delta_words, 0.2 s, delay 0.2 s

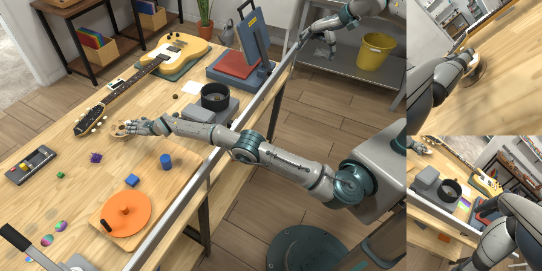R 359 504 807, 0 100 0, -78 0 63, 93, tips 15 -10 122, 24 103 119, 6 105 123, -8 32 79, -18 32 71. L -282 883 780, -15 97 17, 86 21 -46, 26, tips 55 -104 75, 27 -140 92, 5 -150 97, -17 -142 92, -40 -120 81. Camera 1782, -3 75 66, 100 4 0

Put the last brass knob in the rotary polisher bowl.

R left 1t500500500i500500500m500500500r500500500l500500500 L left 9 down 35 away 9 tipaway 1 ccw 1 tipleft 3 close 1i500500500m500501500r500500500l500501501
